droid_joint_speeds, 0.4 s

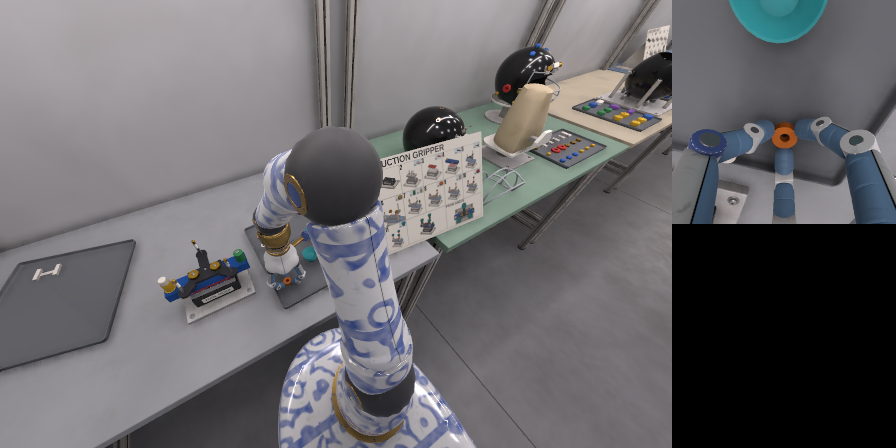R joints -4 16 4 127 -1 37 -162, 407 46 19, 0 1 -100, -99 17 0, 22, tips 0 -19 147, 17 10 147, -16 9 147. Torso joints 513. Base. Head -30 47. Camera 9 111 657, 59 -34 -73, -50 -87 0

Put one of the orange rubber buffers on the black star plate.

[0.00, -0.06, 0.01, -0.02, 0.00, 0.07, 0.00, 0.97, 0.000, 0.012, -0.008, -0.020, -0.011, -0.012, 0.019, -0.011, -0.014, 0.000, 0.000, 0.000, 0.000, 0.00, 0.00]
